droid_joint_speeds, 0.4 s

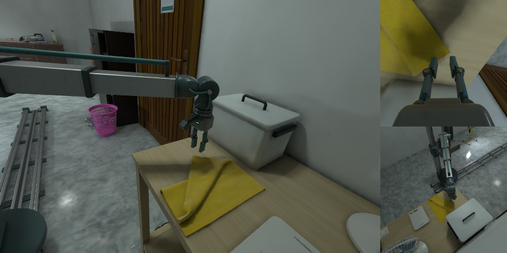R joints 28 90 193 222 1 -90 -43, 820 -408 795, 0 2 -100, -25 97 2, 28. Torso joints 535. Camera 448 -825 1163, 54 70 -46, 81 -57 9

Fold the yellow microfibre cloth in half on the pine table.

[-0.01, 0.00, 0.000, 0.000, -0.01, 0.01, 0.00, 0.71, 0.000]
